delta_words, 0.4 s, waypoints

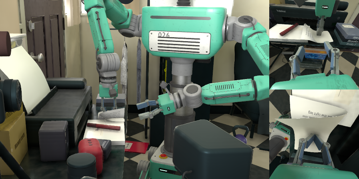R -100 433 1197, 0 100 0, -100 0 -6, 0. L 28 408 1176, -96 30 -2, -11 -27 96, 60. Base. Camera 448, 0 26 97, 100 -1 0

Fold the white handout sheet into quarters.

R down 5 tipaway 0 L right 18 up 8 near 38 tipaway 12 ccw 4 tipleft 12 B500500500
